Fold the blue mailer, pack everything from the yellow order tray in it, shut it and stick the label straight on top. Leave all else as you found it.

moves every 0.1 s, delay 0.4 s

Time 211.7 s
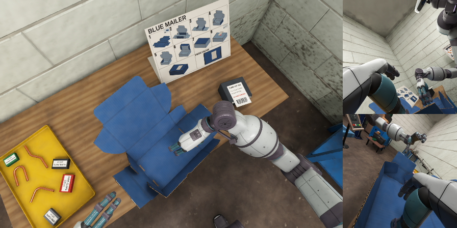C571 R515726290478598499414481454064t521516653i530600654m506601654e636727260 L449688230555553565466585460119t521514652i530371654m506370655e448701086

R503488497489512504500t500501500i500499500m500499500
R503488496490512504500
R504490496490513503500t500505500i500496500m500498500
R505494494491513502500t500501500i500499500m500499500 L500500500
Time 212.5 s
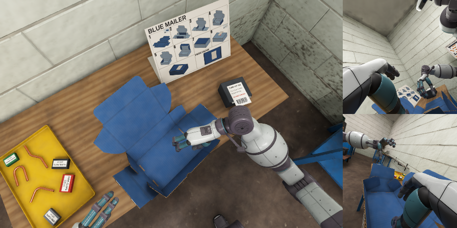C571 R517715286462590480408462501054t522522653i530594655m506598654e640735243 L448686230553553566467585459119t521514652i530371654m506370655e448701085

R506502490491514501500t500503500i500498500m500498500
R506501490491514500500t500501500i500499500m500499500
R506501490492514500500t500499500i500499500m499500500
R506501490492515500500t500503500i500497500m500498500
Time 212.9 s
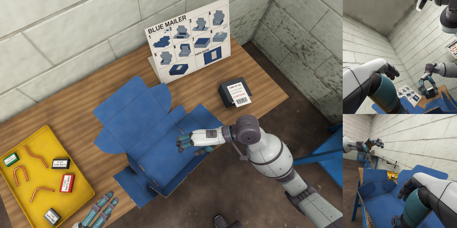C571 R519715282457587477410462522050t522523653i530592655m506596654e641738233 L448686230553553566467585459119t521514652i530371654m506370655e448700085

R507501489492515500500t500501500i500499500m500499500
R506501489492514501500t500501500m501500500
R506503489492513501500t500504500i500497500m500498500e499503468
R506506487494510500500t500501500i500499500m500499500e507500474
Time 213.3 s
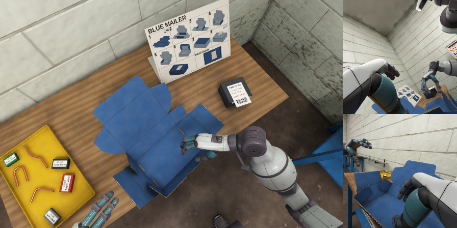C571 R522715277450583475419466548049t521524653i530591655m505595654e641743216 L448686230553553566467585459119t521514652i530371654m506370655e448700085

R507508485497506500500t500502500i500498500m500495500e518496480
R509509484499502500500t500501500i500499500m500499500
R510509484t500506499i500496499m500499500
R506505490t500501500i500501500m500499500
